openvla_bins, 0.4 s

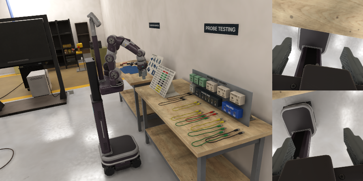R 57 -132 1895, 10 93 36, 29 31 -90, 94. L 89 -188 2226, 10 93 35, 29 31 -90, 94. Base. Camera 867, -10 -93 -35

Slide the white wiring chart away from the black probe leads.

128 132 129 128 128 128 255 128 133 130 128 128 128 255 128 128 128
